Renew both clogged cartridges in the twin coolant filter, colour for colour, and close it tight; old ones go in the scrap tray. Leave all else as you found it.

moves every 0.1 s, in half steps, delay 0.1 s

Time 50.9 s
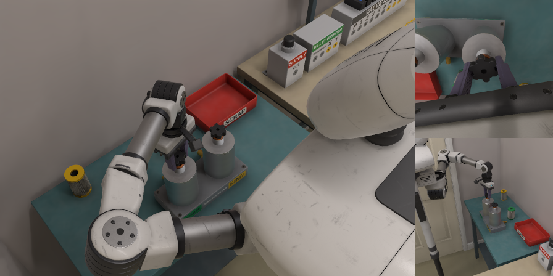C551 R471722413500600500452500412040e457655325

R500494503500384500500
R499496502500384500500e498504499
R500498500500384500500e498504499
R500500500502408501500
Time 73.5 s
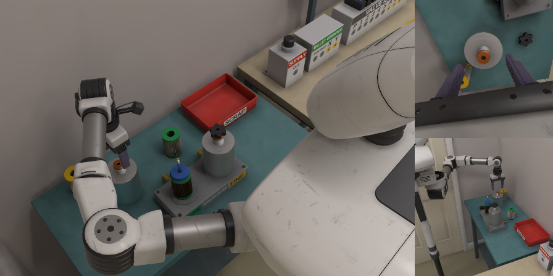C551 R431722420500600501566501425074e452666332

R589460483
R601482482
R605496480
R608502480
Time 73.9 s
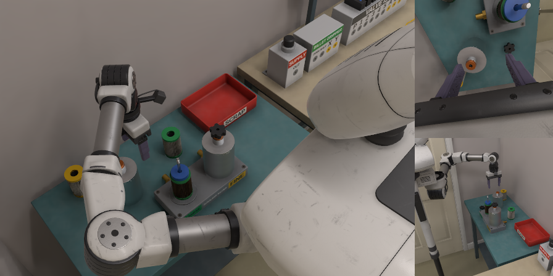C551 R448713417499600501566501425074e455661327

R602512481
R591526482e501506490
R559546489
R527558496
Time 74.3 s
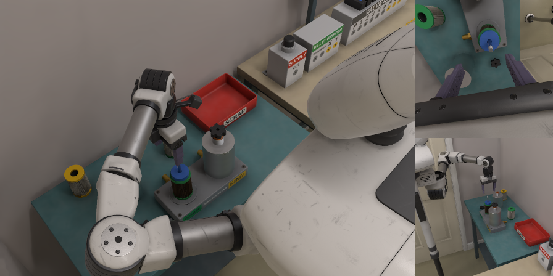C551 R468715414499600500566501425074e456659324

R506552499
R503534500
R501516498
hold
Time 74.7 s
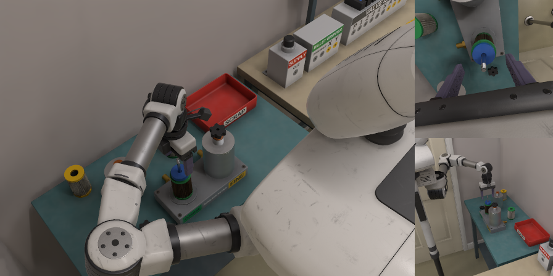C551 R471724413500600500566500425074e455663324

hold
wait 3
R499500502
hold
hold
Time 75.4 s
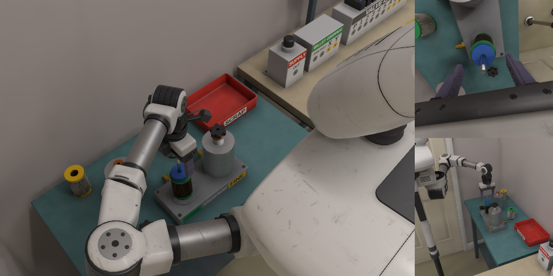C551 R471725413500600500566500425074e455663324

hold
R500514500
R500526500
R500536500
R500536500
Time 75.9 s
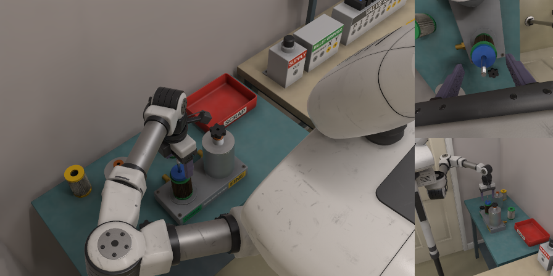C551 R471728413500600500566500425074e455664325

R500536500
R500532500
R500520500
hold
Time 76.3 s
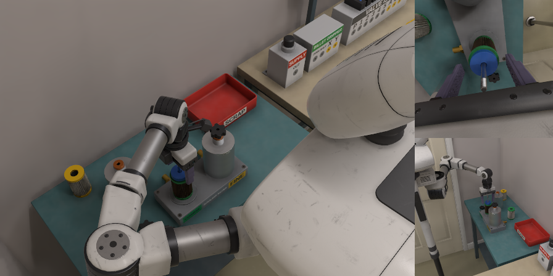C551 R471735413500600500566500425074e454668325

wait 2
R500500500500500500460
R500500500500500500460
R500500500500500500460
hold
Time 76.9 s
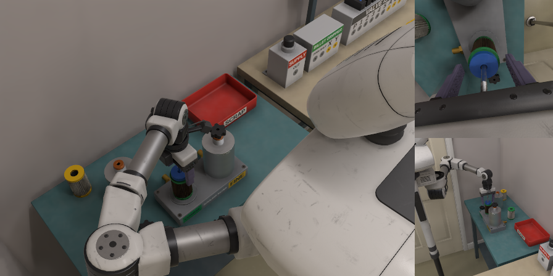C551 R471736413500600500566500425074e454668325

R500500500500500500460
R500500500500500500460
R500500500500500500490
R500500500500500500490
R500500500500500500490
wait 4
R500496500
R500490500
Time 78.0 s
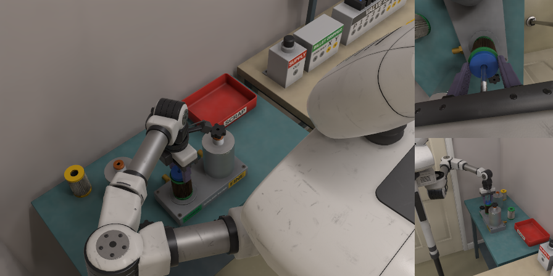C551 R471736413500600500566500425047e454668325

R500484500
R500480500
R500474500
R500468500
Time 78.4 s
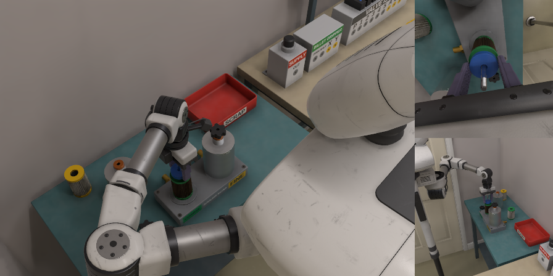C551 R471733413500600500566501425047e454667325

R500458500e504486498
R500450500e504486498
R500446500
R500446500
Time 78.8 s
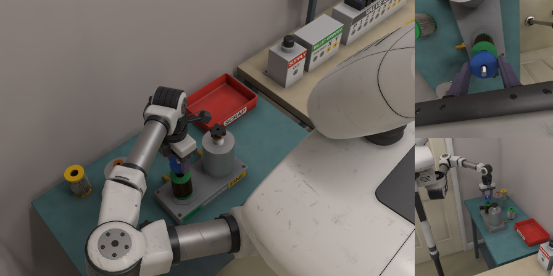C551 R471725413500600500566500425047e455664325

R500450500
R500458500
R500470500
R500482500
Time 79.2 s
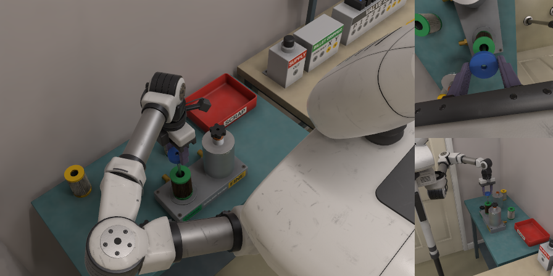C551 R471715413500600500566500425047e456659324

R500492500
hold
hold
R498498509
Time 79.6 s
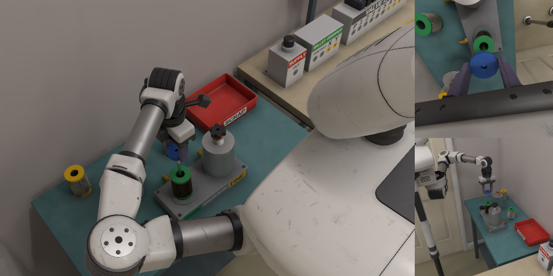C551 R471713413500600500566500425047e456658324

R495498522
R491498542
R488498558
R484498578
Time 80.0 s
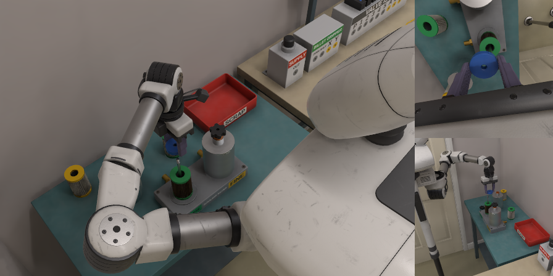C551 R470712419500600500566500425047e455657329

R482498594
R478500604e486506598
R477504606
R476518600
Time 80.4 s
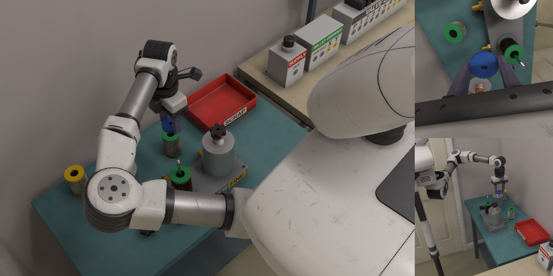C551 R466712438500600500566500425047e452657346

R479534594
R483560574
R489582551
R492596525
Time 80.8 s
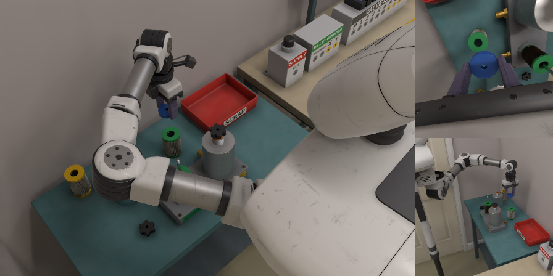C551 R461721455500600500566500425047e451661364

R498594509
R500580500
R501560498
R500540500
